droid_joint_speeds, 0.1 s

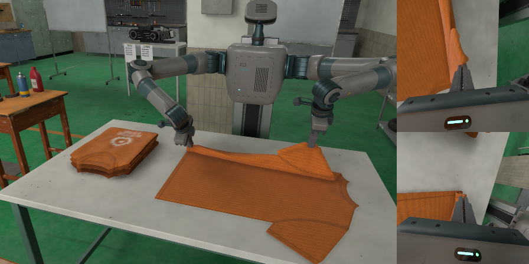R joints 91 39 -109 96 -59 95 -37, 465 -231 51, -64 0 -77, -77 0 64, 4. L joints 104 48 -107 105 116 -95 -35, 498 280 148, -38 1 -92, -92 0 38, 3. Torso joints 650. Base. Camera 1552 116 627, -88 -25 -41, -28 96 1

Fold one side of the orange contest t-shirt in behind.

[0.02, 0.08, 0.00, 0.18, -0.14, -0.15, 0.08, 1.00, 0.13, 0.22, 0.04, 0.56, -0.11, 0.14, 0.34, 0.99, 0.025, 0.000, 0.000, 0.00]
